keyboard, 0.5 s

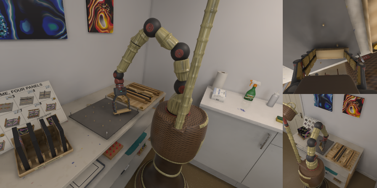R -94 608 911, 17 94 -30, 87 0 49, 101. Base. Camera 1515, 5 45 89, 99 -10 0

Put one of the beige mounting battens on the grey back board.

> d1 r10 i7 q15 j7 x11
